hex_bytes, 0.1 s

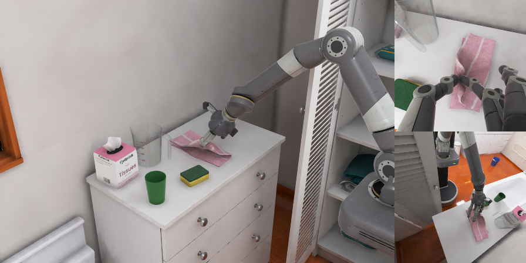R 30 911 1526, -45 82 35, 56 -5 83, 0, tips 0 -15 176, 30 94 177, 0 8 178, -30 95 176. Camera 1816, 0 49 87, 100 1 0

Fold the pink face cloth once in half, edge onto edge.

7D48687D47BB7E1860FFF800800800800800800800800800800800800
